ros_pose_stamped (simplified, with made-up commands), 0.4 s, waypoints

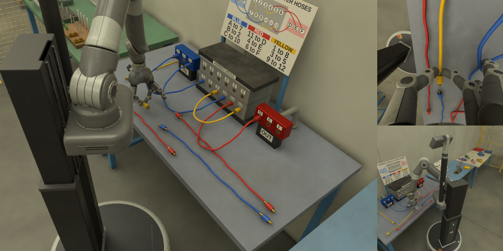R 191 406 65, 5 -10 -99, 86 52 -1, 3, tips 0 -14 175, 30 103 173, 0 13 176, -30 100 174. Base. Camera 228 -830 1026, 11 73 -67, 99 -11 5
pose: {position: {x: 0.1908, y: 0.4063, z: 0.0646}, orientation: {x: 0.490, y: 0.870, z: -0.029, w: 0.046}}
gripper: {position: 0.0035}
thumb: {thumb_x: 0.0000, thumb_y: -0.0143, thumb_z: 0.1754}
index: {index_x: 0.0303, index_y: 0.1030, index_z: 0.1730}
middle: {middle_x: 0.0000, middle_y: 0.0125, middle_z: 0.1763}
ring: {ring_x: -0.0303, ring_y: 0.1005, ring_z: 0.1741}
base: {forward: 0.0000, left: 0.0000, turn_left: 0.000}

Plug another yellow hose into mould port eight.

pose: {position: {x: 0.2298, y: 0.4091, z: 0.1503}, orientation: {x: 0.439, y: 0.897, z: -0.020, w: 0.058}}
gripper: {position: 0.0000}
thumb: {thumb_x: 0.0000, thumb_y: 0.0116, thumb_z: 0.1619}
index: {index_x: 0.0303, index_y: 0.1015, index_z: 0.1738}
middle: {middle_x: 0.0000, middle_y: -0.0245, middle_z: 0.1548}
ring: {ring_x: -0.0303, ring_y: 0.0980, ring_z: 0.1756}
